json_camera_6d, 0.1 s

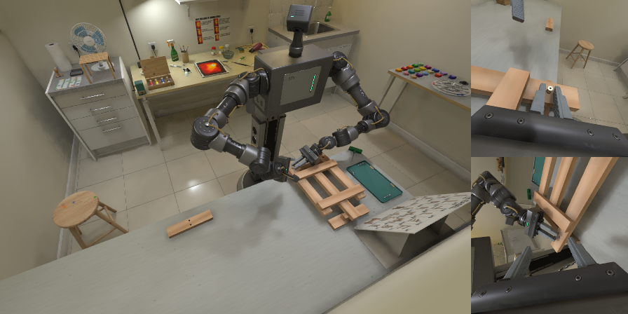R 266 51 1026, 60 -2 80, -14 98 14, 70. L 327 49 1168, -79 60 13, -40 -66 63, 16. Base. Camera 975, -2 -69 -73
{"right": {"position": [0.266, 0.051, 1.026], "rotation": [0.785, 0.197, -0.588, -0.143, 0.980, 0.138], "gripper": 0.070}, "left": {"position": [0.327, 0.049, 1.168], "rotation": [-0.464, -0.450, -0.763, -0.399, -0.662, 0.634], "gripper": 0.016}, "base": [0.000, 0.000, 0.000]}

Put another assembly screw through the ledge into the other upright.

{"right": {"position": [0.266, 0.051, 1.026], "rotation": [0.785, 0.197, -0.588, -0.143, 0.980, 0.138], "gripper": 0.070}, "left": {"position": [0.327, 0.049, 1.168], "rotation": [-0.464, -0.450, -0.763, -0.399, -0.662, 0.634], "gripper": 0.016}, "base": [0.000, 0.000, 0.000]}
